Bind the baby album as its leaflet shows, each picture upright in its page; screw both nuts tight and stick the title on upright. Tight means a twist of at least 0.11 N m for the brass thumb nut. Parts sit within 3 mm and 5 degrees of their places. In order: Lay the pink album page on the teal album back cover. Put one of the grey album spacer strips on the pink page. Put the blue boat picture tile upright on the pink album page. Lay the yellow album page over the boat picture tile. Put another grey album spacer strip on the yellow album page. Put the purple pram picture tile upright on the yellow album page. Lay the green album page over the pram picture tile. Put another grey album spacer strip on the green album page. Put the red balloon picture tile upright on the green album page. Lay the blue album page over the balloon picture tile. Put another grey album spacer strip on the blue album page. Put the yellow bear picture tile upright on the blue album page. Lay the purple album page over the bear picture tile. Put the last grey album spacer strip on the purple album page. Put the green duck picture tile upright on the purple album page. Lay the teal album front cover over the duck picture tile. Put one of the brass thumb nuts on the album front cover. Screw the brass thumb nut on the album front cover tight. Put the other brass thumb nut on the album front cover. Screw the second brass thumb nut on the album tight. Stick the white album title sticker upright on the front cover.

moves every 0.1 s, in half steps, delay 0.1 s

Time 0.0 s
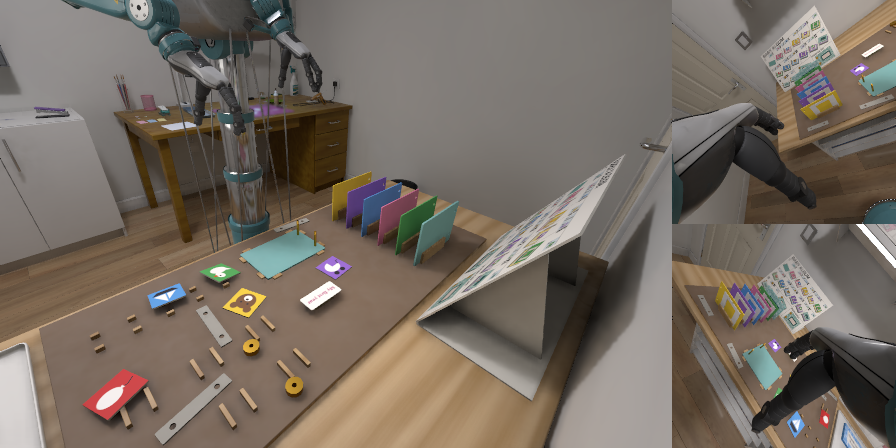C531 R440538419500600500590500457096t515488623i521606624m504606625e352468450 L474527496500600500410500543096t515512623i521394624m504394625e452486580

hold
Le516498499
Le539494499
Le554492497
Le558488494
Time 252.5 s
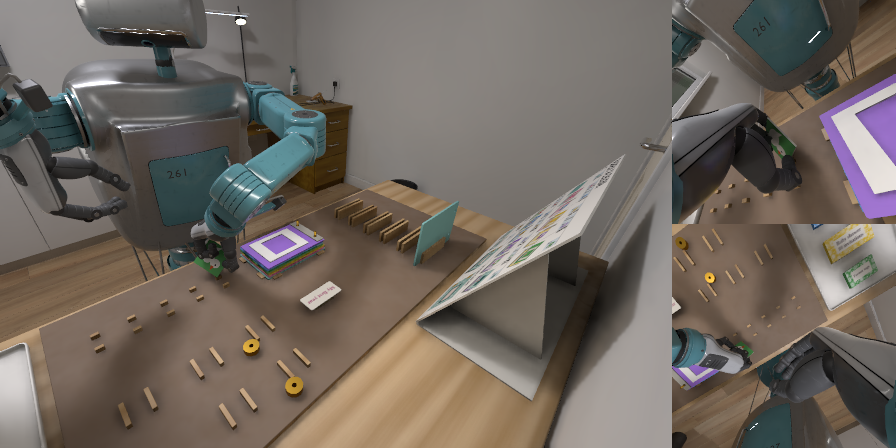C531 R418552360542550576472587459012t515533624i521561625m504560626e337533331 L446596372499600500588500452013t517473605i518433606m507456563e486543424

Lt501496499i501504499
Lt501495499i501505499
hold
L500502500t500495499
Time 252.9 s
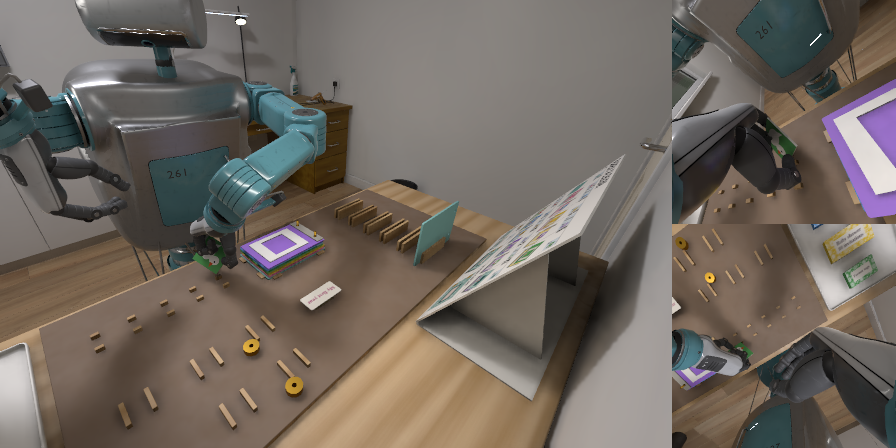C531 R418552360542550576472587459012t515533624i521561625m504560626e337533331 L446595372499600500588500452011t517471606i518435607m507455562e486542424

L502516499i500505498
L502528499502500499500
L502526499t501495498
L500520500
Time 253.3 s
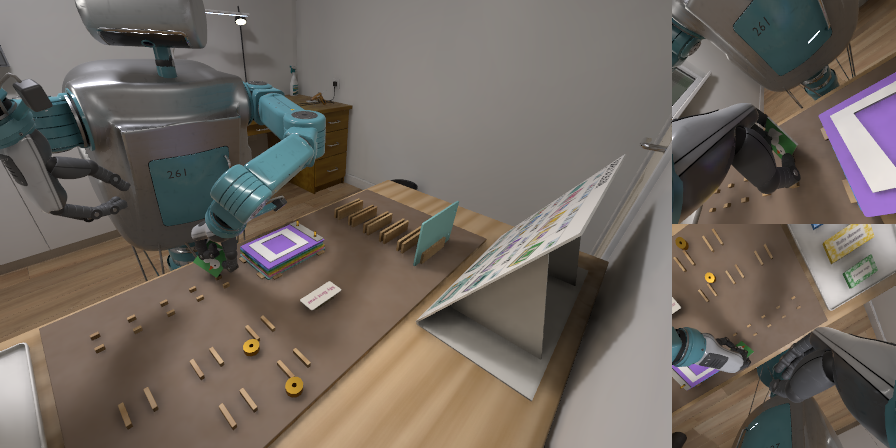C531 R418552360542550576472587459012t515533624i521561625m504560626e337533331 L446598372500600500588500452009t517470607i518436607m507455562e485544424

Li501505498
hold
hold
hold
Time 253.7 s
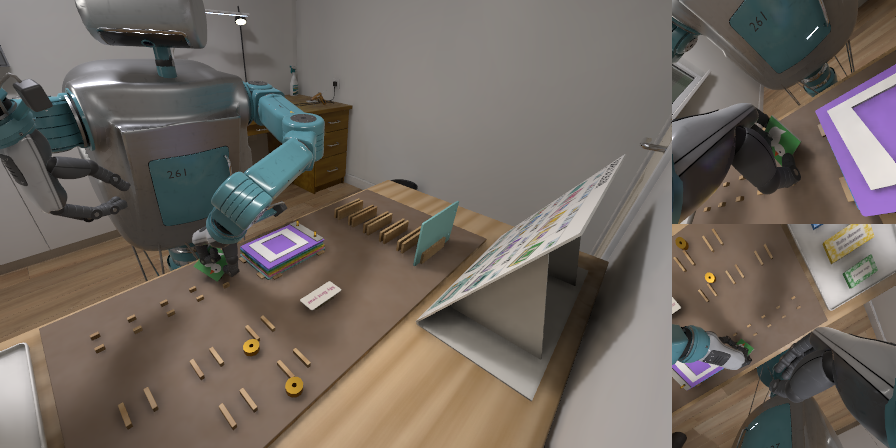C531 R418552360542550576472587459012t515533624i521561625m504560626e337533331 L446600372500600500588500452009t518470606i518436607m507456561e485545424

Lt500498499i500502499m500500501
Lt500501500i500499500m501500500
Lm501500500
Lt500502501i500498500m500499500
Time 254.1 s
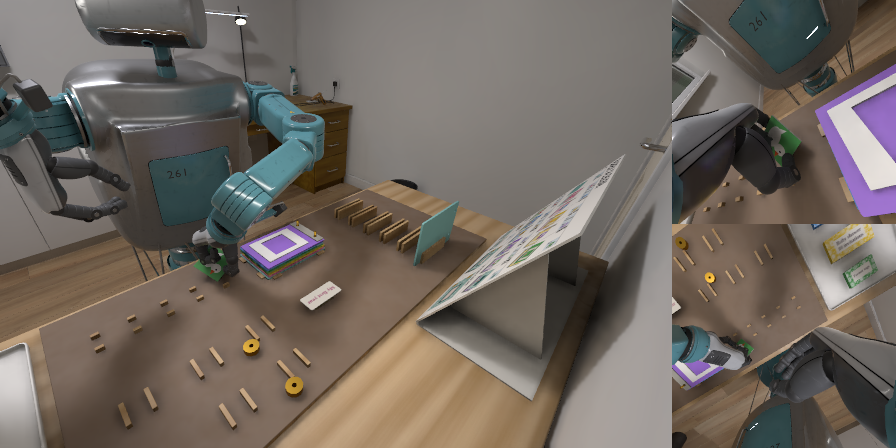C531 R418553360542550576472587459012t515533624i521561625m504560626e337533331 L446600372500600500588500452009t517470606i518436607m507456561e485545424

Lt500503500i500498500m499500500
L500502500t499505501i499496500
Lt499509500i498489500m499501505
Lt498512503i497482504m499501511
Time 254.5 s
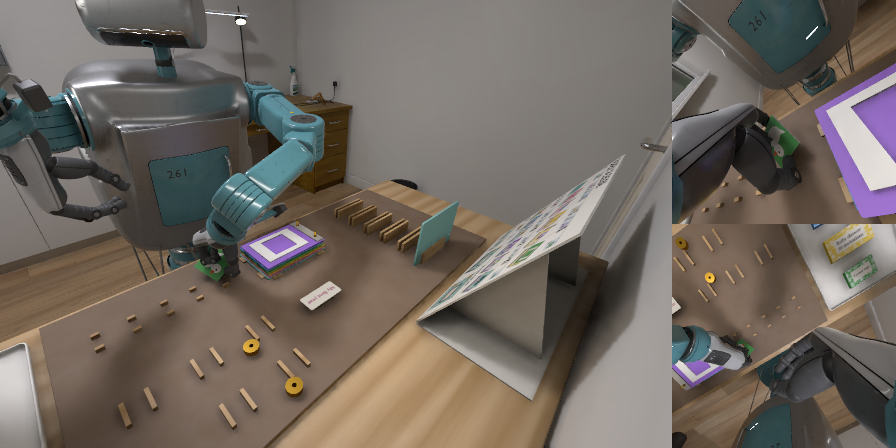C531 R418552360542550576472587459012t515533624i521561625m504560626e337533331 L446601372500600500588500452014t517473607i518433607m507456561e485545424

Lt497511506i497483506
Lt498509505i498487506m500499513
Li499496503m500499507
Lt500503501i500502501m500499502
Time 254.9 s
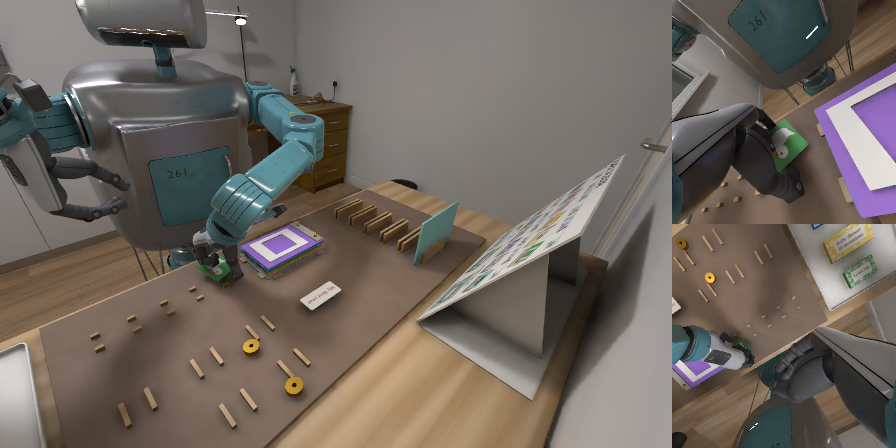C531 R418552360542550576472587459012t515533624i521561625m504560626e337533331 L446601372500600500588500452036t515486612i515414613m506457572e485545424

Li501505500
hold
L500494500
L500486500
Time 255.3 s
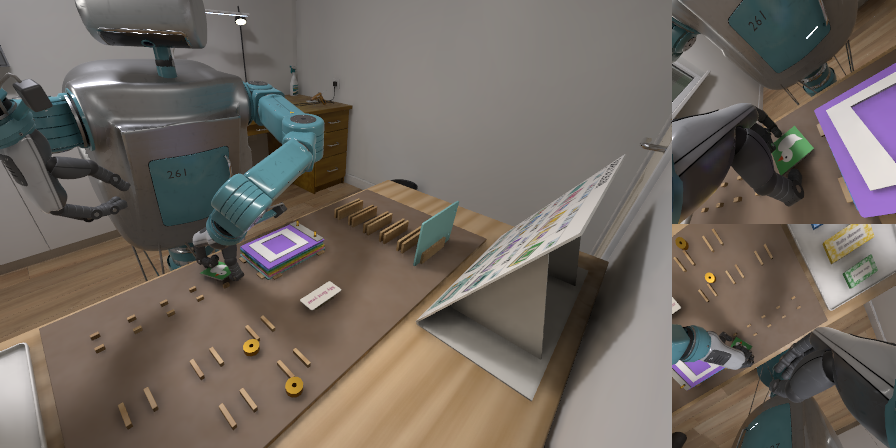C531 R418552360542550576472587459012t515533624i521561625m504560626e337533331 L446601372500600500588500452038t515489613i515416614m506456575e485545424

L500474500
L500466500
L500464500
L500466500
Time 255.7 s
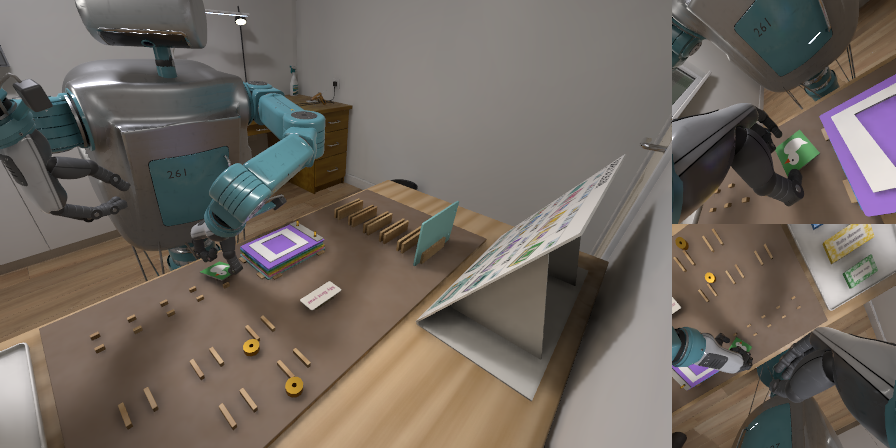C531 R418552360542550576472587459012t515533624i521561625m504560626e337533331 L446596372500600500588500452037t515489613i515417614m506456574e485543424

L500476500
hold
L500498500
hold
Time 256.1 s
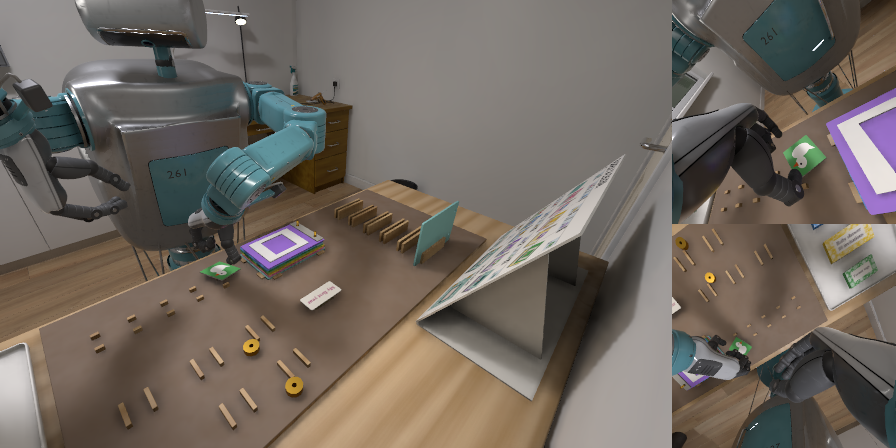C531 R418552360542550576472587459012t515533624i521561625m504560626e337533331 L446591372500600500588500452037t515489613i515417614m506456574e486541424

Lt501499498i500502498
L500494500t501498500i500503500
L500484500t501500499i500501499
L500484500t500499499i500500499
hold
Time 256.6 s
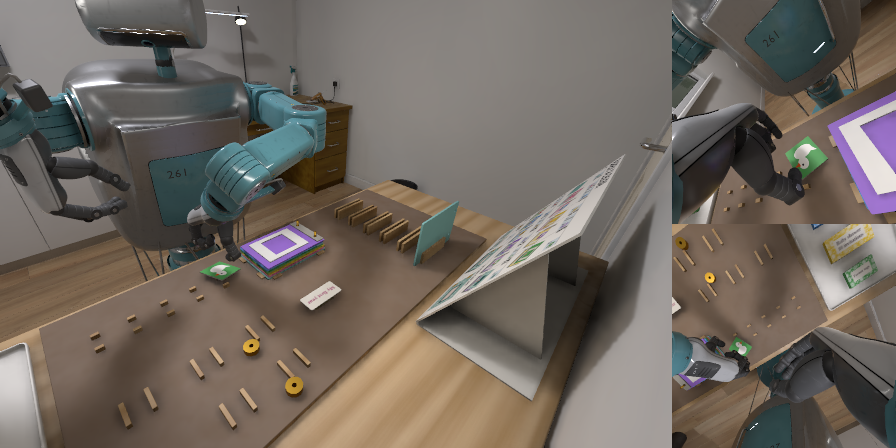C531 R418552360542550576472587459012t515533624i521561625m504560626e337533331 L446589372500600500588500452035t516488612i515419613m506456574e486540424

hold
hold
L500502500e501494502
L499512503500494500500e509494506
L497526507500486500500e520500513
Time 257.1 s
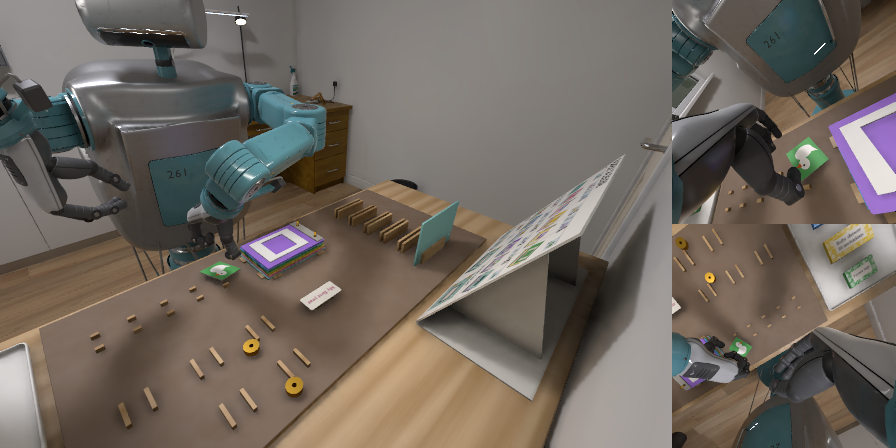C531 R418553360542550576472587459012t515533624i521561625m504560626e337533331 L446588372500600500588500452035t515487611i515419612m506456574e486539424

L496530509500482500500e524506516
L497522507499488503500e517504513
Le508502505
L500502500500498500500
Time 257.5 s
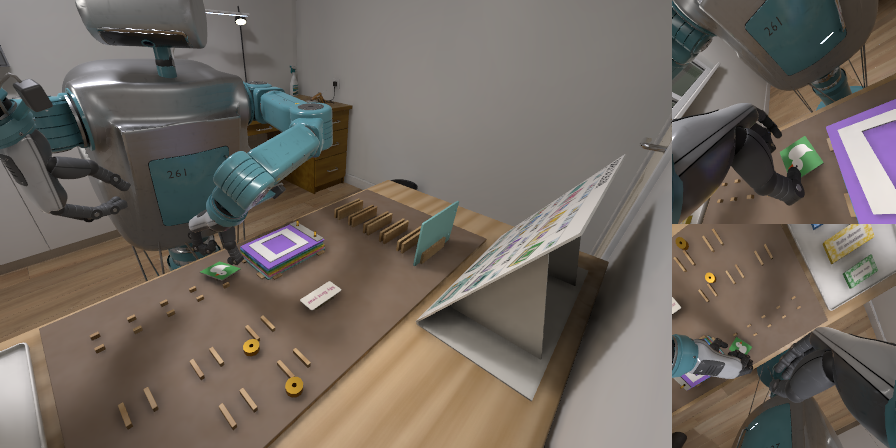C531 R418552360542550576472587459012t515533624i521561625m504560626e337533331 L446594374499600500592501461035t515487611i515419612m506456574e490539426

hold
L500498500500500500500
hold
L500502500
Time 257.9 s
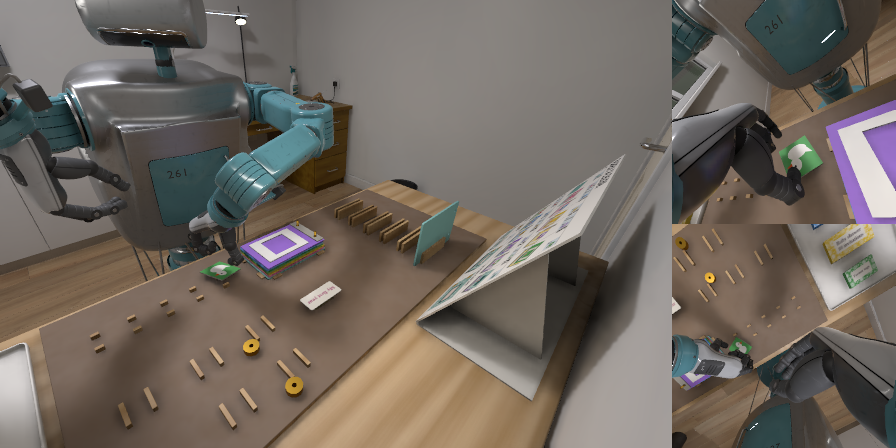C531 R418552360542550576472587459012t515533624i521561625m504560626e337533331 L446594374499600500592501462035t515487611i515419612m506456574e490539426

L500516500
L500530500499500498500e498530501
L498532501
L498526501
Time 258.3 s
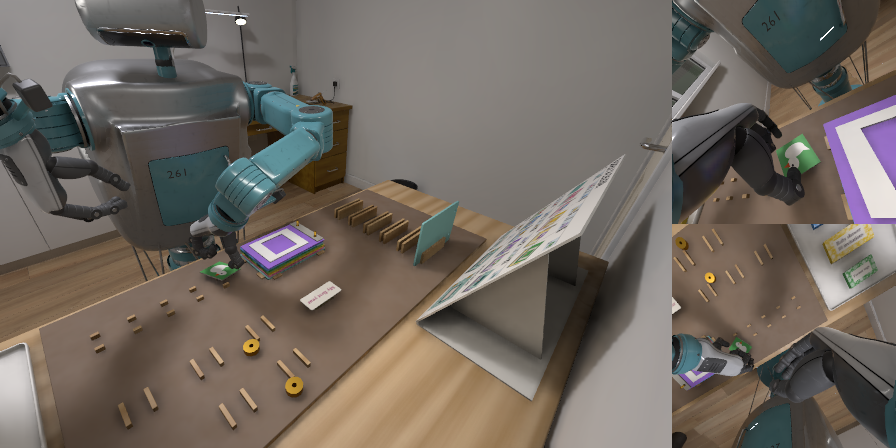C531 R418552360542550576472587459012t515533624i521561625m504560626e337533331 L446597374500600500592500462035t515487611i515419612m506456574e490542426

L500522500
L500518500
L500510500
hold
